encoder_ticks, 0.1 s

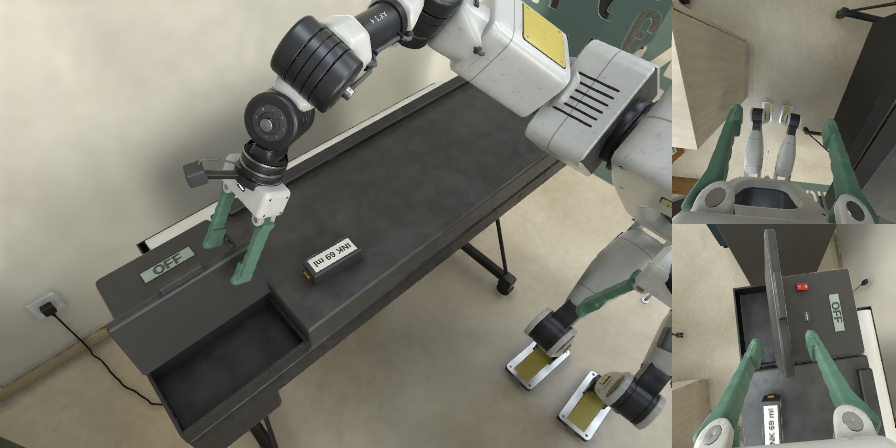R joints -6 138 54 74 -68 14 120, 804 -481 193, 48 -6 -88, 1 -100 7, 68. L joints 170 4 -85 107 -84 39 -162, 439 -7 175, -2 0 -100, 0 -100 0, 124. Torso joints 175. Camera 922 -59 765, -39 -49 -78, -77 63 -1
1978,3621,2663,2885,1273,2208,3408,68,3978,2088,1084,3269,1095,2492,204,124,175

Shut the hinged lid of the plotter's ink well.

1957,3639,2663,2849,1289,2209,3399,68,3978,2089,1084,3270,1096,2492,205,124,175
